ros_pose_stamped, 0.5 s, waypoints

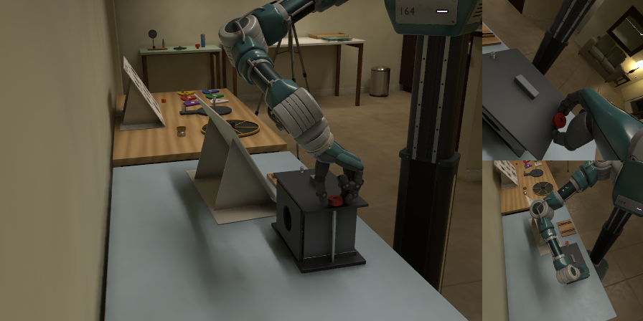R 387 -29 166, 1 0 -100, -90 43 -1, 36, tips 15 21 124, 23 72 125, 7 73 126, -10 40 65, -21 39 60. Base. Camera 1208 411 575, -72 -61 -33, -64 77 -2
pose: {position: {x: 0.3867, y: -0.0293, z: 0.1661}, orientation: {x: -0.533, y: 0.846, z: -0.003, w: 0.006}}
gripper: {position: 0.0361}
thumb: {thumb_x: 0.0150, thumb_y: 0.0212, thumb_z: 0.1244}
index: {index_x: 0.0234, index_y: 0.0718, index_z: 0.1251}
middle: {middle_x: 0.0066, middle_y: 0.0727, middle_z: 0.1255}
ring: {ring_x: -0.0096, ring_y: 0.0403, ring_z: 0.0655}
little: {little_x: -0.0213, little_y: 0.0392, little_z: 0.0597}
base: {forward: 0.0000, left: 0.0000, turn_left: 0.000}

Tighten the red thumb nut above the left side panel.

pose: {position: {x: 0.3852, y: -0.0295, z: 0.1671}, orientation: {x: -0.909, y: 0.417, z: -0.005, w: -0.001}}
gripper: {position: 0.0362}
thumb: {thumb_x: 0.0146, thumb_y: 0.0207, thumb_z: 0.1245}
index: {index_x: 0.0234, index_y: 0.0718, index_z: 0.1250}
middle: {middle_x: 0.0066, middle_y: 0.0727, middle_z: 0.1256}
ring: {ring_x: -0.0097, ring_y: 0.0403, ring_z: 0.0656}
little: {little_x: -0.0211, little_y: 0.0392, little_z: 0.0597}
base: {forward: 0.0000, left: 0.0001, turn_left: 0.000}
